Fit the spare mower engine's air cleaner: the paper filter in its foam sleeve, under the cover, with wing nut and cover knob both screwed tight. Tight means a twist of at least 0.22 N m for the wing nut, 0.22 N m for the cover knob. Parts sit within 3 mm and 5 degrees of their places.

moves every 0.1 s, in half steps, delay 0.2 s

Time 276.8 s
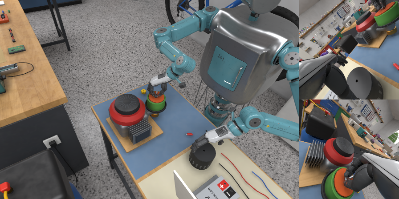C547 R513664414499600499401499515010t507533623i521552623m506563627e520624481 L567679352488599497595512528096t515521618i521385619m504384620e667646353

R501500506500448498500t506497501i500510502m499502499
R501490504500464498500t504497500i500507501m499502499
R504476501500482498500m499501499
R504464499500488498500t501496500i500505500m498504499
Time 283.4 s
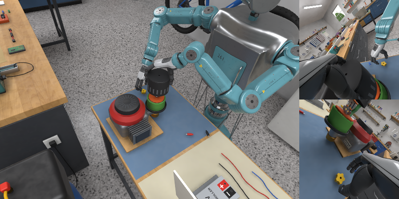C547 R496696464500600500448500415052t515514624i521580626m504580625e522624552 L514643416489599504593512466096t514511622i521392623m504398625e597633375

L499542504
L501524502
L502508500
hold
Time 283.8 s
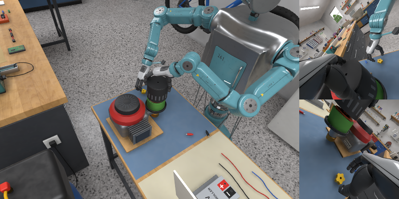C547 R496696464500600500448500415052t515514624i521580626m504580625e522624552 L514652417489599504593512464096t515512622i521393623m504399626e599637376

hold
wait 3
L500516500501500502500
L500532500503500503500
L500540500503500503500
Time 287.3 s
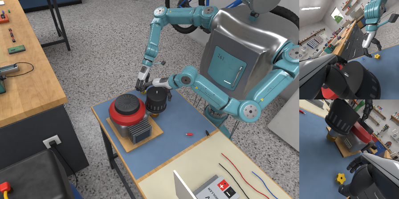C547 R497698463500600500448500415052t515514624i521580626m504580625e522626551 L514663417487599506593514465096t515521618i521385619m504384620e603644375

R500524502 L562468447
R502516500t500507500i500494500m500495500 L575486438499498498500e563502443
R500508500t500513500i500489500m500489500 L580488433
R500502498t500513500i500488500m500488500 L580486433500498498500
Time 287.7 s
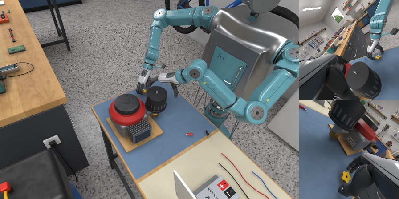C547 R497704463500600500448500415052t515514624i521580626m504580625e522628550 L523654408487599505593513466096t515521618i521385619m504384620e611643366

Rt500511500i500487500m500488500 L580486433501498496500
Rt500509500i500488500m500488500 L580486433499498496500
Rt501502499i500497499m500501500 L580482433499498496500
Rt501511496i500495497m500500498 L581482435
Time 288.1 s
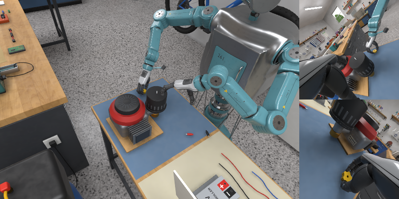C547 R497704463500600500448500415028t515525625i521568626m504568626e522628550 L540651394488599505594513467096t515521618i521385619m504384620e626642356

Rt502520494i499492496m500499497 L583484438499498498500
Ri499489497m500496498 L572488447499498498500
Rt502518495i499487496m500493498 L555490460
Ri500486496 L533494475
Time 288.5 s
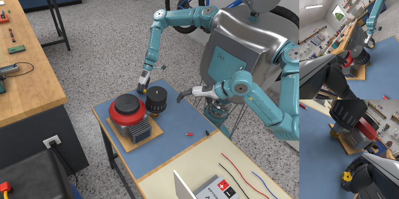C547 R497704463500600500448500415027t515527624i521568625m504568625e522628550 L556647381489599503594511468096t515521618i521385619m504384620e643640349

L513498487
L503500497
hold
hold
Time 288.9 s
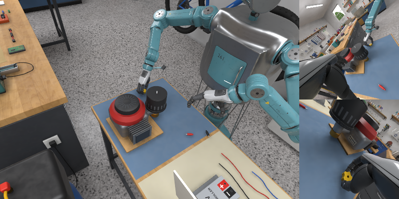C547 R497704463500600500448500415026t515527624i522568625m504568625e522628550 L562646376490599503594511469096t515521618i521385619m504384620e648638348

R500486500
R500468500500498500500
R500438500500492500500
R500416502500484500500
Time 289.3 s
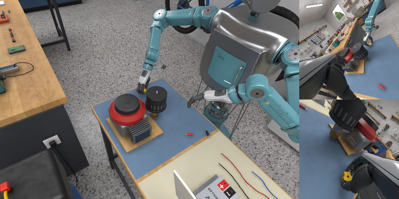C547 R497701463500600500448500414026t515527624i522567625m504568625e522627551 L562646376490599503594510469096t515521618i521385619m504384620e648638348

R500398502500476500500e500448518
R502392499500472500500
R504392491500470500500
R505396481500468498500
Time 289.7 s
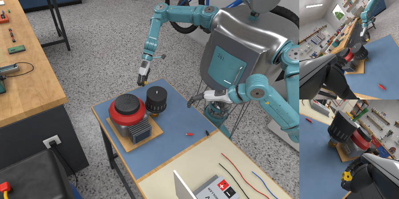C547 R497682463499600500462499408026t515527624i522567625m504568625e522618555 L562646376490599503594510469096t515521618i521385619m504384620e648638348

R511404464500468498500
R518416443500470498500
R527432422502470500500
R530448409500470500500e463486415
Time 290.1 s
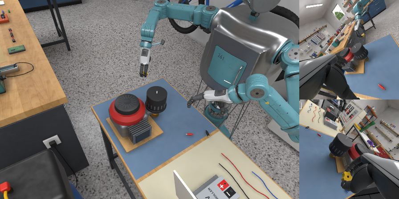C547 R499662456500600500483500401026t515527624i522567625m504568625e519613550 L562646376490599503594510469096t515521618i521385619m504384620e648638348

R534460403500470500500
R534466403500470500500
R536468402500470500500
R535474404500470500500
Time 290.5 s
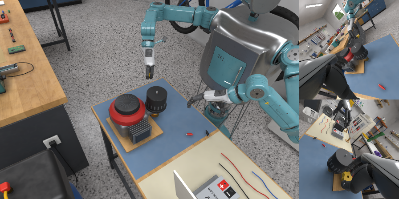C547 R505653439500600500502500400026t515527624i522567625m504568625e513611536 L562646376490599503594510469096t515521618i521385619m504384620e647639348

R531482415498476500500
R526492436498482500500
R515510464e503500464
R506524485
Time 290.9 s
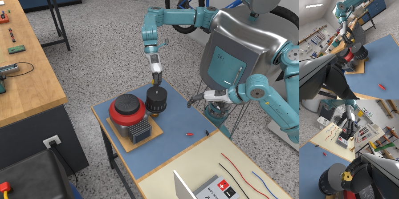C547 R512648419501600500523500403026t515527624i522567625m504568625e510610512 L562646376490599503594510469096t515521618i521385619m504384620e647639348

R501522496
hold
hold
hold
